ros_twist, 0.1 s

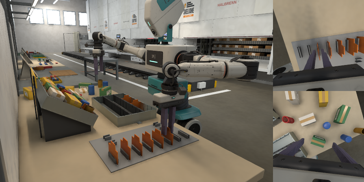R 413 -367 1037, 0 0 -100, -50 -87 0, 128. L 323 444 896, 0 0 -100, 99 12 0, 24. Base. Camera 747 1058 1259, -40 -88 -25, -91 41 1

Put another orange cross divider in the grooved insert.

right_twist: {linear: {x: 0.000, y: 0.000, z: 0.000}, angular: {x: 0.00, y: 0.00, z: 0.00}}
right_gripper: {position: 0.128}
left_twist: {linear: {x: 0.000, y: 0.000, z: -0.004}, angular: {x: 0.00, y: 0.00, z: 0.00}}
left_gripper: {position: 0.000}
cmd_vel: {linear: {x: 0.000, y: 0.000}, angular: {z: 0.00}}
